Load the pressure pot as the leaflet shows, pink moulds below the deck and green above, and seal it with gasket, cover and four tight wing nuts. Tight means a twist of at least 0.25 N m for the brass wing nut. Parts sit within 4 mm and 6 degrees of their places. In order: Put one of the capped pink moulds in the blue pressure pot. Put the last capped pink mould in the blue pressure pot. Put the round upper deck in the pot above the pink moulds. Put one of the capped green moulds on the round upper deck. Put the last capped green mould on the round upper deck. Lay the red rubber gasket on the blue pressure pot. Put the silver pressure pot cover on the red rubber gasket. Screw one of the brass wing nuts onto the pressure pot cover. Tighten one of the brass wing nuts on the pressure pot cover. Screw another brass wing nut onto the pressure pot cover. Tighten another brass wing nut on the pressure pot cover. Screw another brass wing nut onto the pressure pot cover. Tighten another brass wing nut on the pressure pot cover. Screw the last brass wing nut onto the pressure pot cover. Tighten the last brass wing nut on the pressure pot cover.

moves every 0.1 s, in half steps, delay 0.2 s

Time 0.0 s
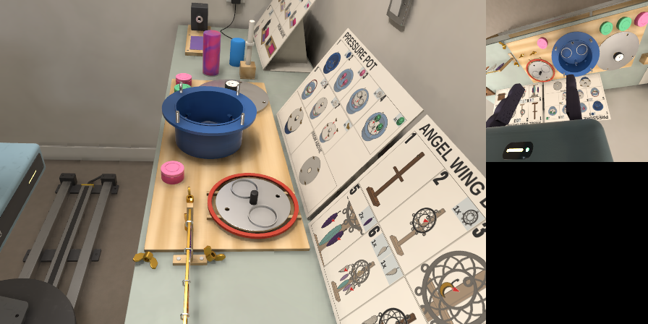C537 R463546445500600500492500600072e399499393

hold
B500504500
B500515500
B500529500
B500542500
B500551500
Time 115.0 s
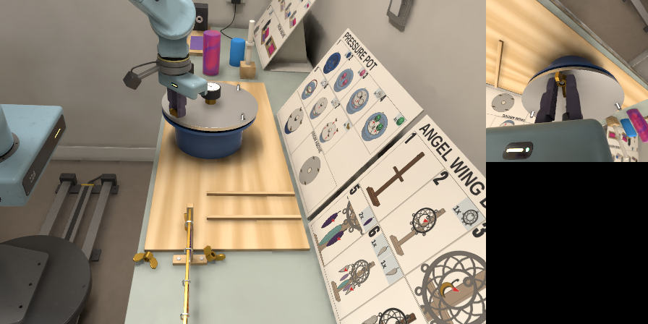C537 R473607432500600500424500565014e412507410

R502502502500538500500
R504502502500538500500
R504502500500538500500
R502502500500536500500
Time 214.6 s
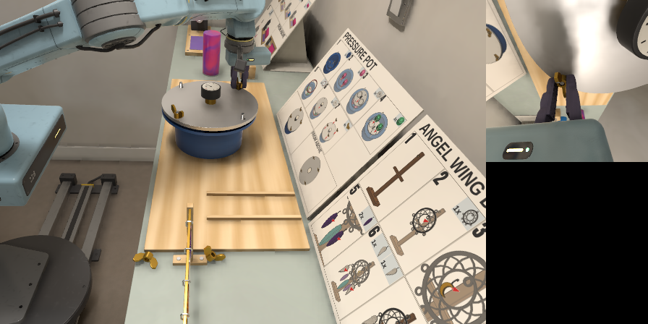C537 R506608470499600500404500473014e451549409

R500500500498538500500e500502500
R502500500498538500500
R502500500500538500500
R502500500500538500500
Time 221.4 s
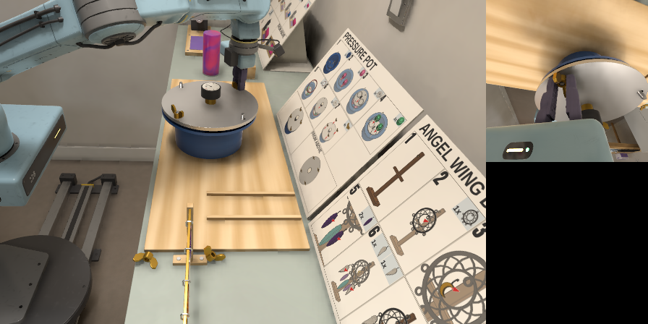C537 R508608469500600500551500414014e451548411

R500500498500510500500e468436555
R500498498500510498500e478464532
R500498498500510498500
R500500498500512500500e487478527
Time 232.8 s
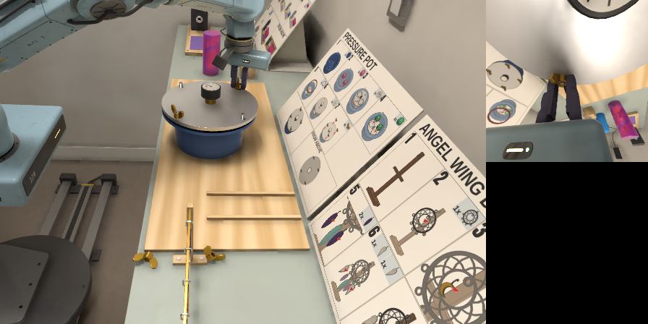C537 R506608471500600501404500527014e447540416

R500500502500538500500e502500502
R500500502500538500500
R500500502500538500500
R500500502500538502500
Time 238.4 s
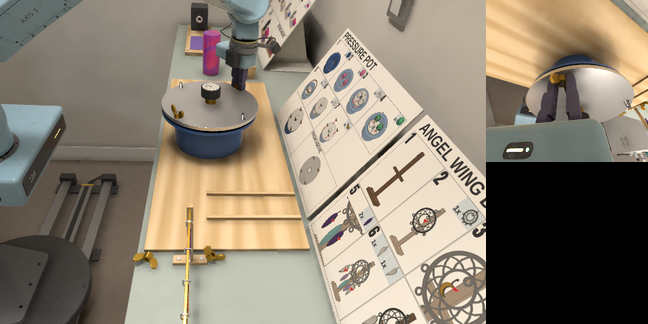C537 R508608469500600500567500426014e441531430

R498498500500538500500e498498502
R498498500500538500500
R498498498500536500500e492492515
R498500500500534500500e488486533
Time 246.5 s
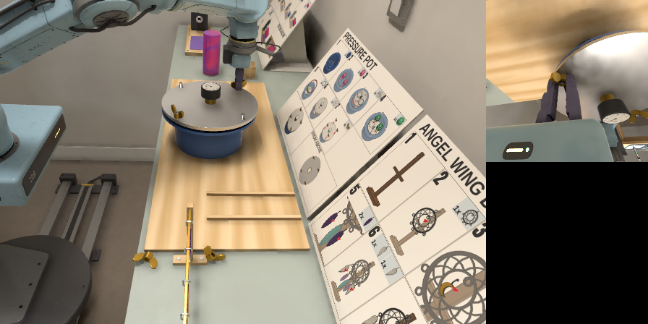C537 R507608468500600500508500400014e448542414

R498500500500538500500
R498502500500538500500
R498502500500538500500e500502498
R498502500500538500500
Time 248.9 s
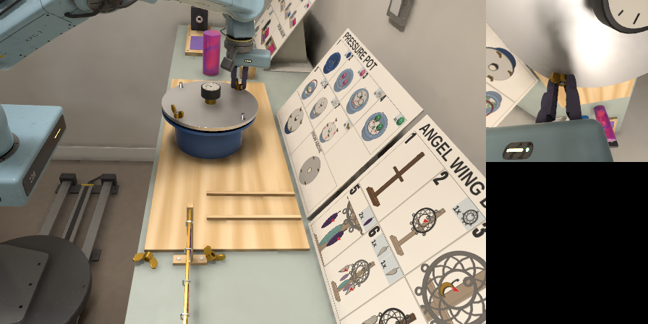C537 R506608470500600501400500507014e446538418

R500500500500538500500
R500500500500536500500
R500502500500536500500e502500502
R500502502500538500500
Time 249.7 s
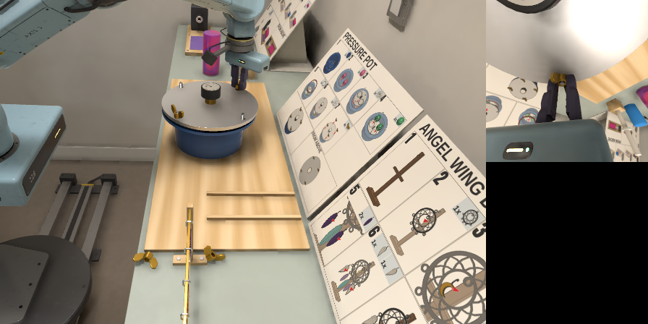C537 R506608471500600501418500557014e445536421

R500500500500536500500
R500500500500536502500e502502504
R500500500500538502500
R500500500500538500500
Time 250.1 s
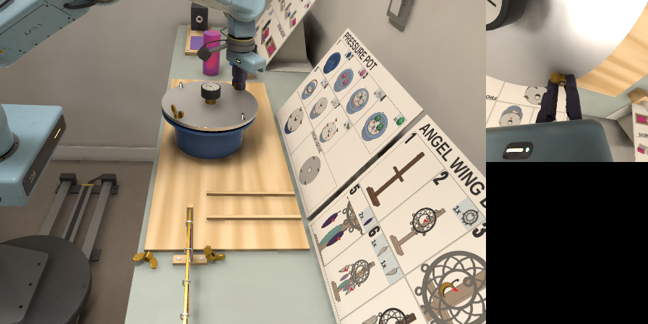C537 R507608471501600501437500578014e444535422

R500500502500538500500
R500500500500538502500
R500500500500536502500
R500500500500530500500
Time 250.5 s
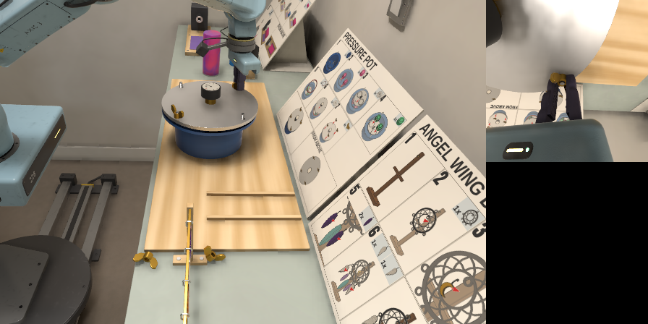C537 R507608472501600501465499594014e444535424

R498500500500522500500
R498500500
hold
hold
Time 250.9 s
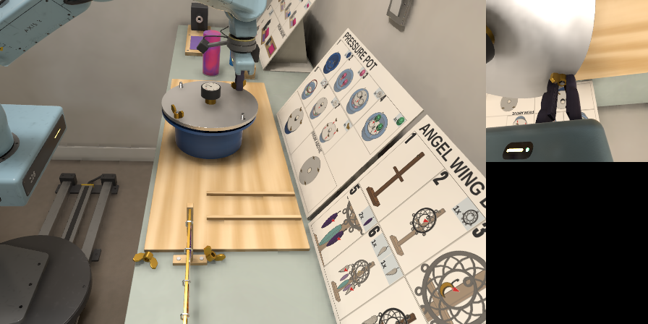C537 R507608472501600501485499599014e444534425

R498500500500508502500e502504496
R500500500500518502500e502504498
R500500500500526500500
R500500500500532500500
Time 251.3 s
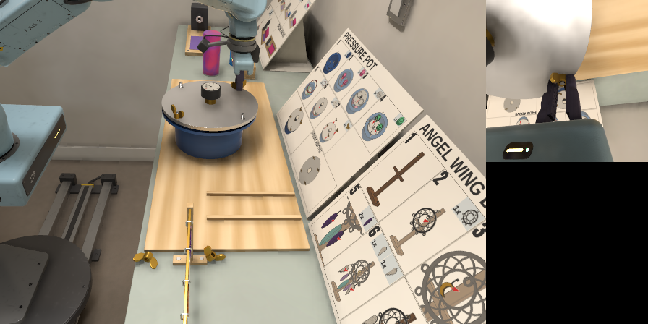C537 R507608472501600501489499599014e444535425

R500500500500536502500
R502500500500538502500
R500500500500538500500
R500502500500538500500
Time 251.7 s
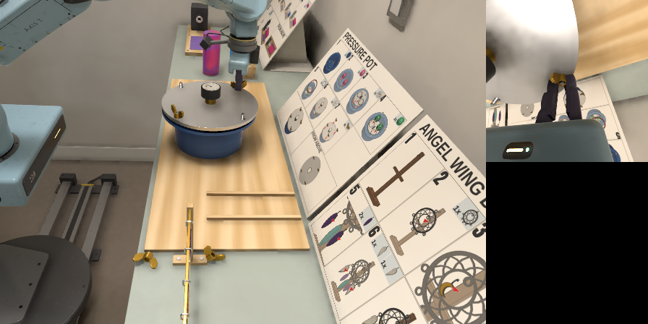C537 R508608472501600501513499599014e444534426

R500500500500538500500
R500500500500538500500e500500502
R500500500500538502500
R500500500500538502500
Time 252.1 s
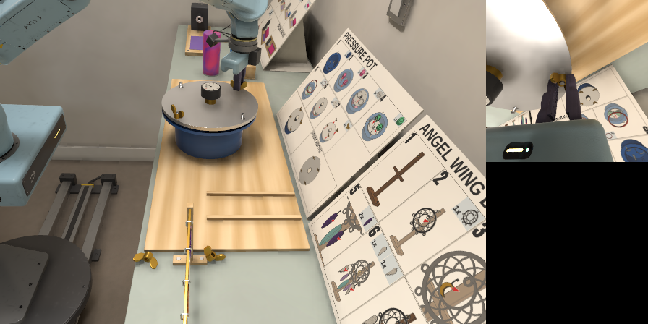C537 R508608471501600500541499591014e443533428

R500500500500536500500
R500500500500536500500
R500500500500538500500
R500500500500538500500
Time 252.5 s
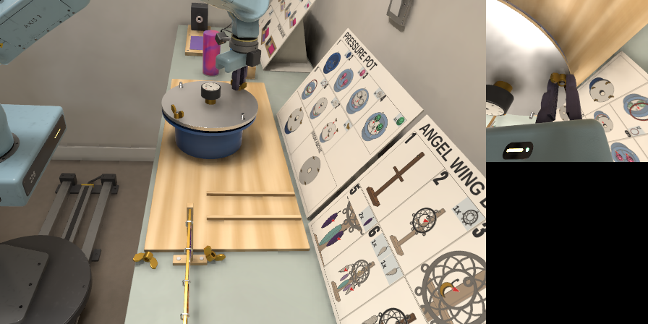C537 R509608471501600500565500576014e443533429

R500500500500538500500
R500500498500538500500
R500500498500536500500
R500500500500536500500e500500500
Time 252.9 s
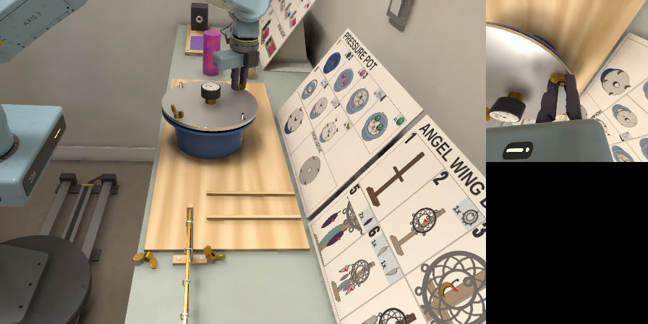C537 R509608471501600500584499554013e442532430

R500500498500538500500
R500500498502538500500
R500500498502538500500
R500500500500538500500
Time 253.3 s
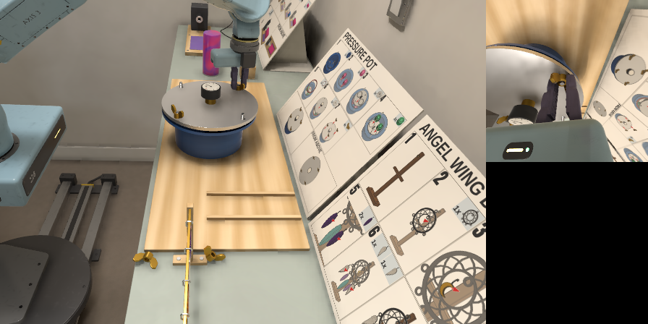C537 R509608470501600500596499529014e442532431

R500500500500538500500
R500500500500538500500
R498500500500536500500
R498500500500536500500
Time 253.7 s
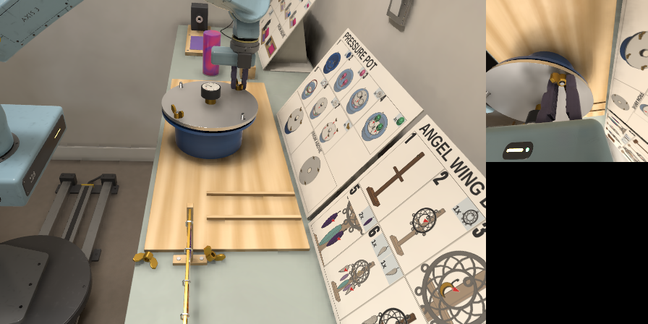C537 R509608470501600500600499504014e441531433

R498500500500536500500
R498500498500538500500
R498500500500538500500e498498500
R498500500500538500500
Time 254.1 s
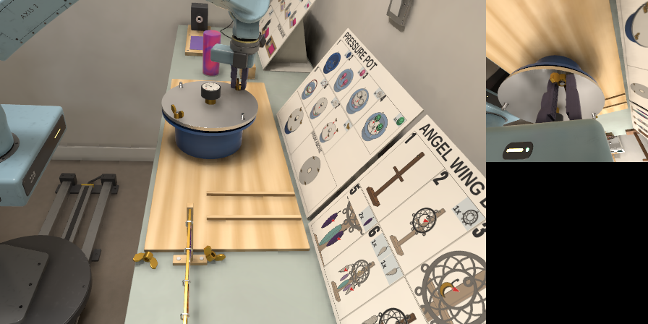C537 R509608469500600500597499476013e440530434

R498500500502538500500
R498500500502536500500
R498500498500538500500
R498500498500538500500
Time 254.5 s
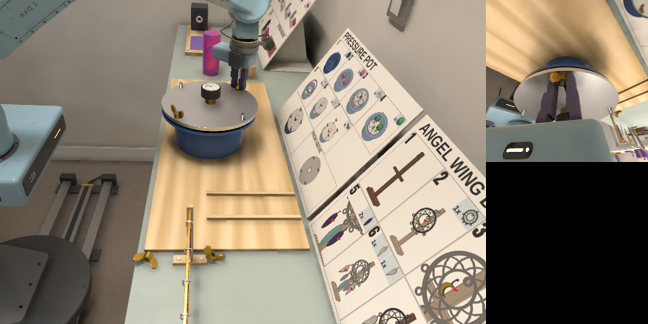C537 R509608469500600500584499446014e440530435

R498500500500538500500
R498500500500538500500
R500500500500536500500
R498500500500536500500
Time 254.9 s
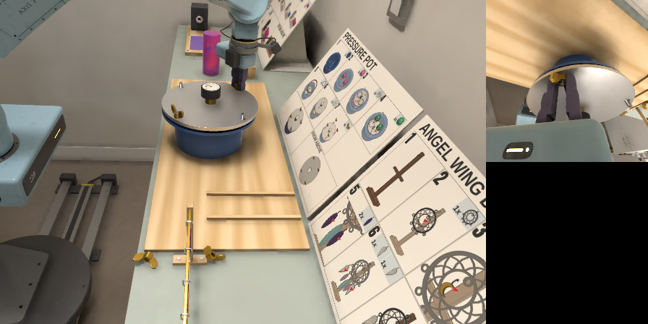C537 R508608469500600500566500425014e439529437

R498500500500538500500
R498500502500538500500
R500500502500538500500
R500500502500536500500e491496527
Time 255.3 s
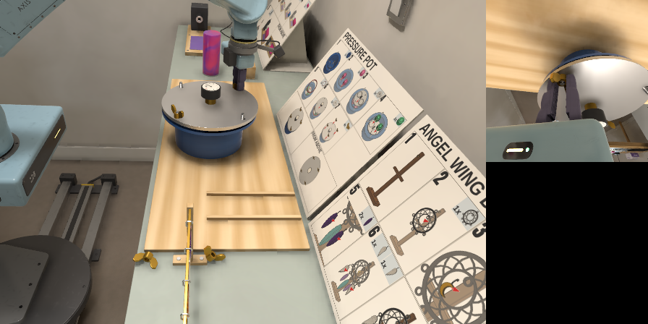C537 R508608468500600500542500409013e438528439

R500500500500530500500e488494533
R500500500500520500500
R500500500500512500500e494498515
hold
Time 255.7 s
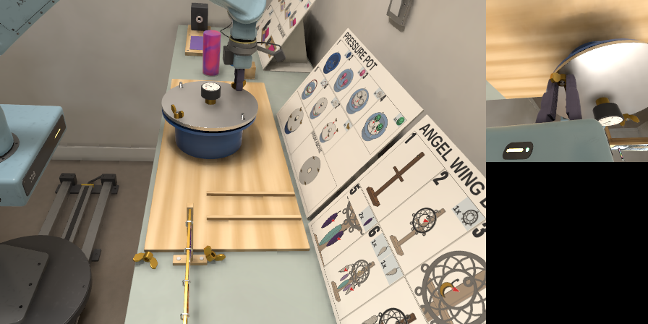C537 R508608468500600500517500401013e436527444

hold
hold
R502500500500500500516
hold
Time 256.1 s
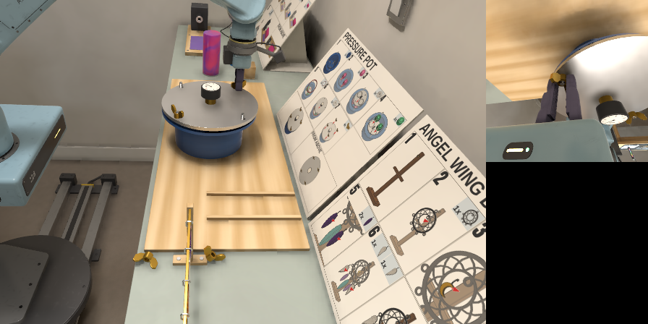C537 R507608468500600500512500401014e435527446

hold
hold
hold
hold
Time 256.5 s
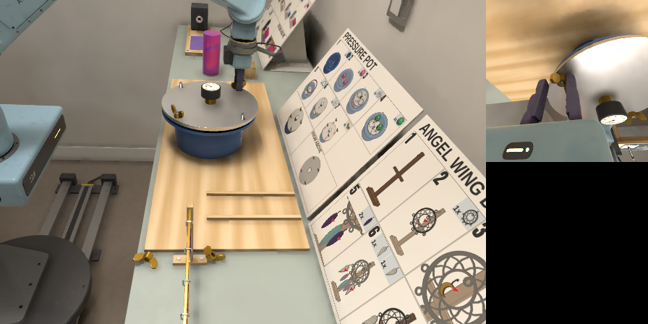C537 R508608468500600500512500401030e435527446

R500496500
R500492498e495496507
R500482496e490492513
R500472498e486490515
R500474498e488492513
R500482498500492500500e491496507
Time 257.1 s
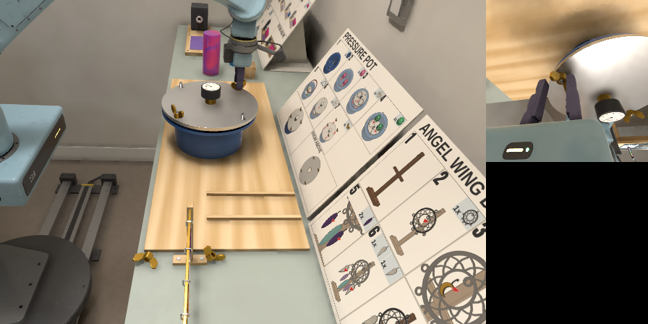C537 R508606468500600500512500401030e434526447

R500490500500458500500
R500496500500422500500
R500500498500404500500
R500500500500400500500
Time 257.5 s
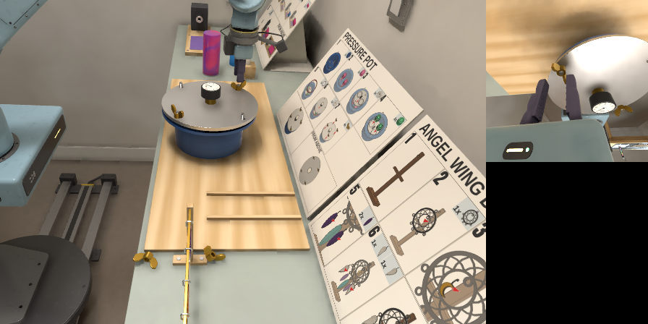C537 R508602468500600500518500402030e433525448

R500500500500400500500
R500500500500400500500
R500502500500400500500e509502471
R500500500500400500500
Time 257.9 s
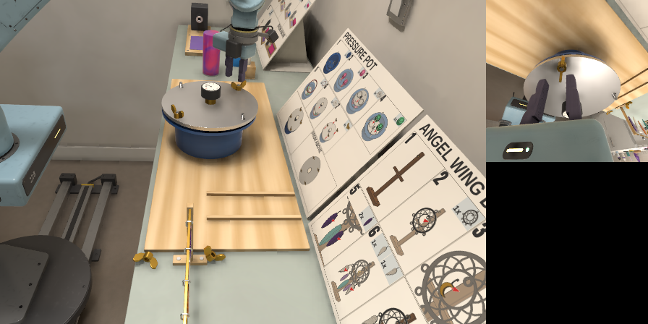C537 R508602468500600500584500445030e434525443

R500500500500400500500
R498500502500400500500
R500502500498400500500
R500502500498400500500
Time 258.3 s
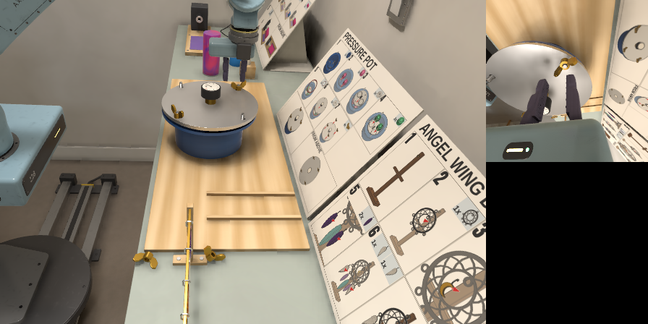C537 R508602468501600500599499517030e436525438

R500500502500400500500e509510475
R500498500500402500500
R502500498500402500500
R500500502500400500500
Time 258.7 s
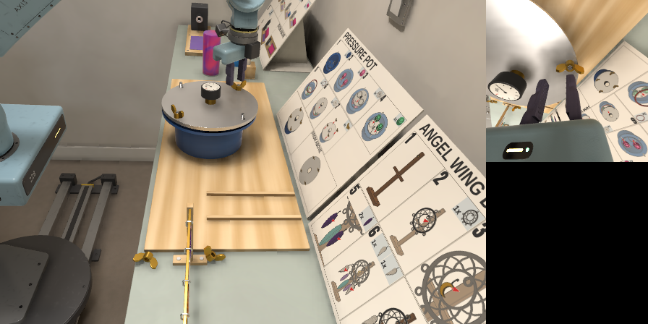C537 R508602468501600500559499580030e437527433

R500502500500400500500
R498500500500402500500
R500500500500402500500e509510477
R500500500500406500500
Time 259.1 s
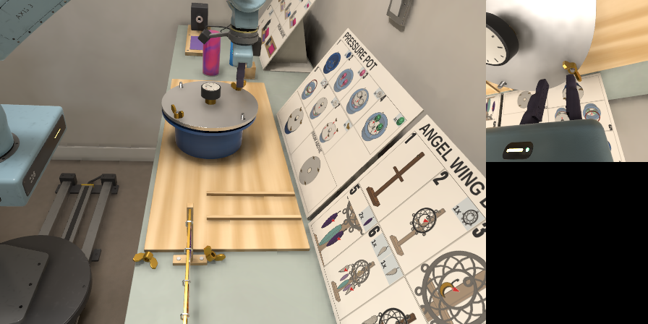C537 R508602468500600501488499599030e439528429

R500502504500442500500
R495500509500480498500
R494502513
R494504517500500500500
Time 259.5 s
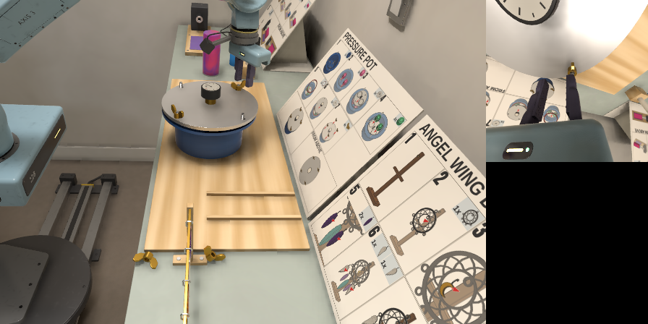C537 R508602468500600501433499574030e441530426

R494512517
R494518513
R497522506
R500524500
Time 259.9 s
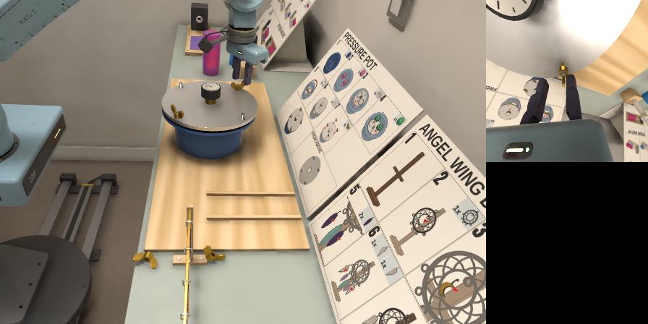C537 R506603471500600501432500573030e441530428

R502520498
R502512496
hold
hold
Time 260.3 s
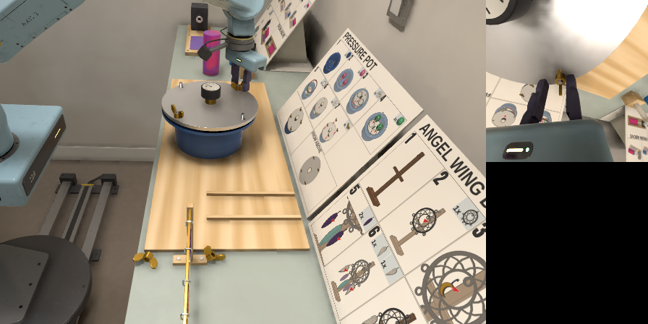C537 R506608472500600500432500573030e442532428

hold
R500500500500500500470
hold
hold
hold
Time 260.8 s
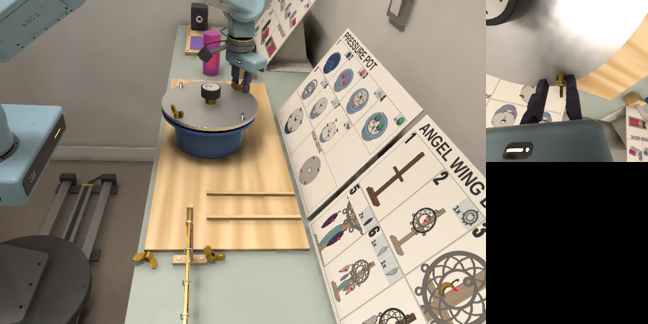C537 R506608472500600501432500573030e442532428

hold
hold
hold
hold
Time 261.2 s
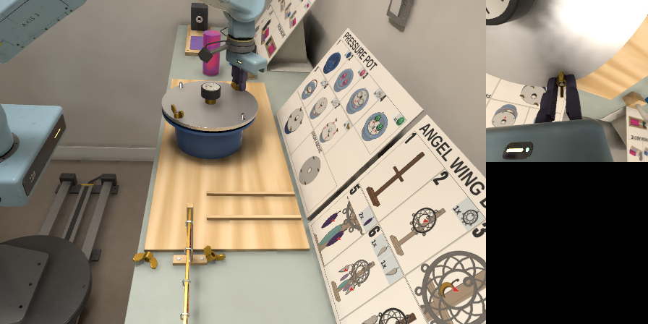C537 R506608471500600500432500573014e442532428

R498500502500508500500
R500500502500518500500
R500500502500528500500
R500498502500534500500
R500498502500536500500
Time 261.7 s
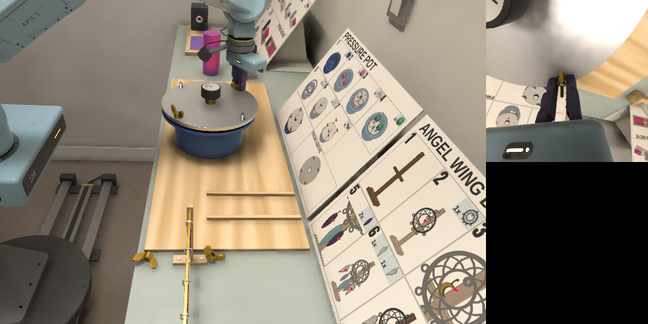C537 R507608472500600500436500577014e442532428

R500498502500538500500
R500498502500540500500e500500504
R500498502500538500500
R500498502500538502500
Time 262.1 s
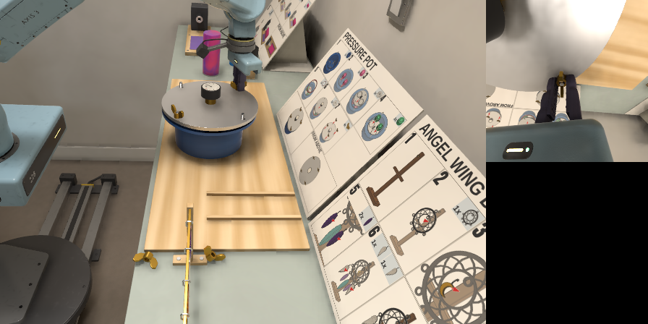C537 R507608472501600500459500591014e441531430

R500498500500540502500
R500498500500540500500
R500498500500540500500
R500498500500538500500
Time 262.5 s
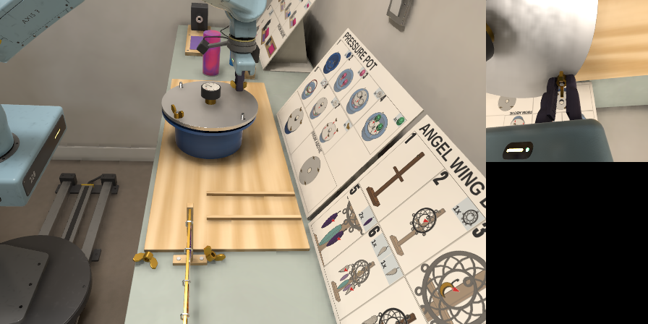C537 R507609472500600500486500599014e441531431

R500498500502538500500
R500498500502538500500
R500498500500540502500
R500500500500540502500
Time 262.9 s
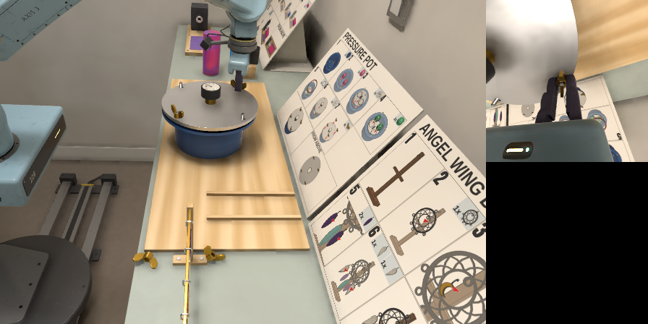C537 R508609472501600500511500599014e441531433

R500500500500538500500
R500500500500538500500
R502500500500538500500
R502500500500538500500e502500502
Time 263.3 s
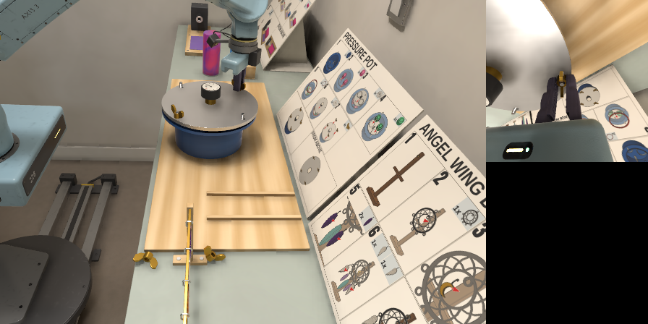C537 R508609472501600500542499591014e440530435

R502500500500540500500
R500500500502540500500
R500500500502538500500
R500500500500538500500
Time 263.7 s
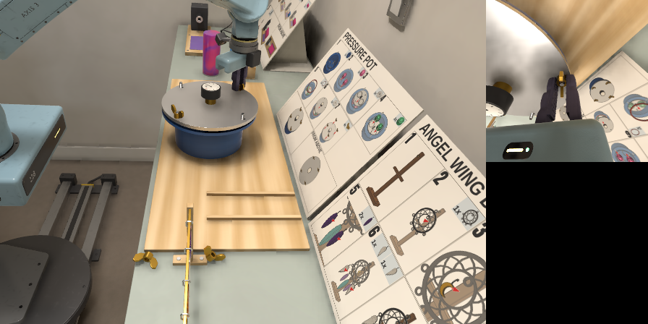C537 R509609471501600500566500575014e440530436

R500500498500538500500
R500500498500538500500
R500500500500538500500
R500500500502538500500
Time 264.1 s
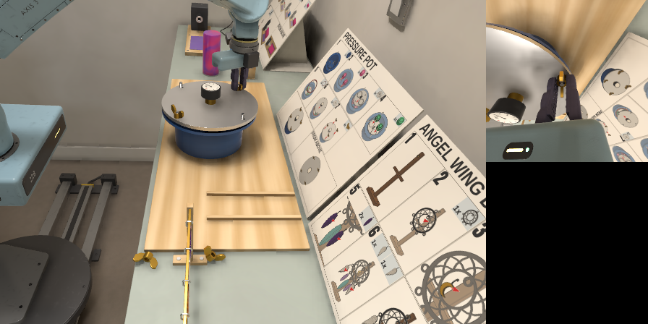C537 R509609471501600500584499554014e439529438

R500500500502538500500
R500500500500538500500
R500500500500538500500
R500500500500538500500
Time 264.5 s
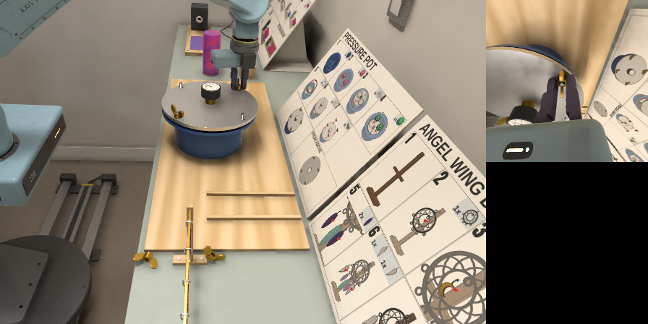C537 R509609470501600500596499528014e439529440

R500500500500538500500
R500500500500538500500e500500502
R500500500502538500500
R498500500502532500500
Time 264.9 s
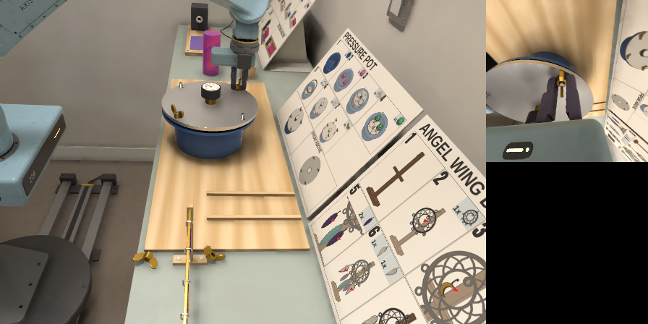C537 R509609470501600500600499500014e438528442

R498500502500522500500
R500500502500512500500
hold
hold
